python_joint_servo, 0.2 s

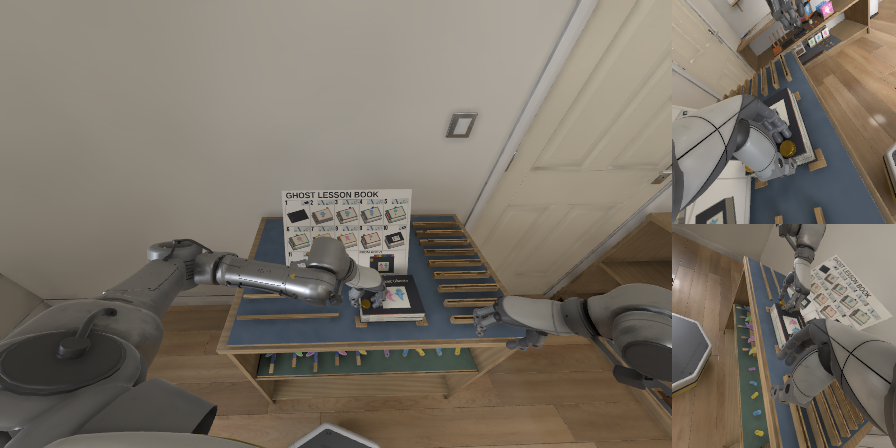R joints 14 69 -23 138 81 -63 -18, 443 -255 938, 0 0 -100, 29 96 0, 41, tips 14 22 134, 26 79 135, 7 79 135, -11 44 71. L joints 41 47 -68 130 39 -60 28, 474 46 870, -2 1 -100, -48 87 1, 35, tips 14 -25 134, 25 -76 136, 7 -76 135, -11 -44 71. Torso joints 758. Base. Head 18 41. Camera 134 25 1464, 71 23 -66, 31 -95 0
right.servo_j([0.248, 1.208, -0.397, 2.404, 1.418, -1.104, -0.310])
right.gripper.move(0.041)
right.move_thumb(0.014, 0.022, 0.134)
right.move_index(0.026, 0.079, 0.135)
right.move_middle(0.007, 0.079, 0.135)
right.move_ring(-0.011, 0.044, 0.071)
left.servo_j([0.719, 0.816, -1.183, 2.271, 0.675, -1.053, 0.496])
left.gripper.move(0.035)
left.move_thumb(0.014, -0.025, 0.134)
left.move_index(0.025, -0.076, 0.136)
left.move_middle(0.007, -0.076, 0.135)
left.move_ring(-0.011, -0.044, 0.071)
torso.move(0.758)
base.move(0.000, 0.000, 0.000)
head.move(0.313, 0.724)

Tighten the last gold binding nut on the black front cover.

right.servo_j([0.249, 1.208, -0.398, 2.403, 1.417, -1.105, -0.311])
right.gripper.move(0.040)
left.servo_j([0.572, 0.663, -1.138, 2.304, 0.280, -1.403, 0.944])
left.gripper.move(0.034)
head.move(0.312, 0.724)
